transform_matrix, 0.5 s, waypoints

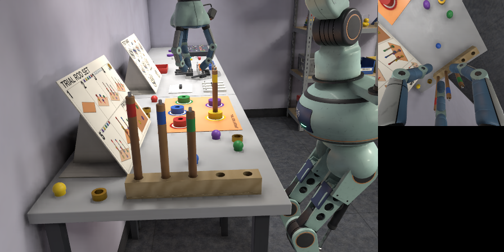R 466 313 283, 0 0 -100, -35 94 0, 39, tips 0 -28 146, 24 14 146, -24 14 146. Base. Camera 470 1145 433, 1 -94 -35, -100 0 -4
matrix: -0.938 -0.347 -0.003 0.466 -0.347 0.938 -0.005 0.313 0.005 -0.003 -1.000 0.283; gripper: 0.039; thumb: 0.000 -0.028 0.146; index: 0.024 0.014 0.146; middle: -0.024 0.014 0.146
base: 0.000 0.000 0.000

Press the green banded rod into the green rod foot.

matrix: -0.938 -0.347 0.000 0.471 -0.347 0.938 0.003 0.447 -0.001 0.002 -1.000 0.241; thumb: 0.000 -0.027 0.146
